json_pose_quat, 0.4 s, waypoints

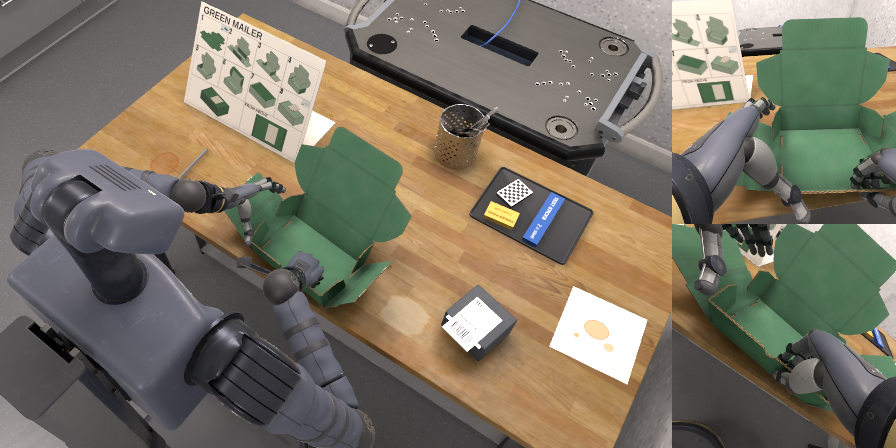R 396 -19 795, 2 12 -99, 99 14 4, 0, tips 17 40 124, 23 53 125, 3 50 125, -12 47 120, -27 48 109. L 458 114 862, 11 -55 -83, -98 -20 1, 96, tips 15 37 106, 21 -130 106, 4 -130 108, -12 -131 104, -30 -124 84. Base. Camera -102 -491 2063, 45 32 -83, 59 -81 0
{"right": {"position": [0.396, -0.019, 0.795], "rotation": [0.031, -0.652, -0.756, -0.055], "gripper": 0.000, "thumb": [0.017, 0.040, 0.124], "index": [0.023, 0.053, 0.125], "middle": [0.003, 0.050, 0.125], "ring": [-0.012, 0.047, 0.120], "little": [-0.027, 0.048, 0.109]}, "left": {"position": [0.458, 0.114, 0.862], "rotation": [0.189, 0.741, -0.604, 0.225], "gripper": 0.096, "thumb": [0.015, 0.037, 0.106], "index": [0.021, -0.130, 0.106], "middle": [0.004, -0.130, 0.108], "ring": [-0.012, -0.131, 0.104], "little": [-0.030, -0.124, 0.084]}, "base": [0.000, 0.000, 0.000]}

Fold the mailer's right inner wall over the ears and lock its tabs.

{"right": {"position": [0.396, -0.018, 0.789], "rotation": [0.032, -0.651, -0.757, -0.053], "thumb": [0.015, 0.069, 0.110], "index": [0.020, 0.038, 0.118], "middle": [0.004, 0.044, 0.122], "ring": [-0.012, 0.045, 0.119]}, "left": {"position": [0.480, 0.113, 0.842], "rotation": [0.210, 0.721, -0.628, 0.206], "thumb": [0.015, 0.036, 0.106], "middle": [0.003, -0.131, 0.108], "ring": [-0.013, -0.130, 0.105], "little": [-0.031, -0.125, 0.082]}}
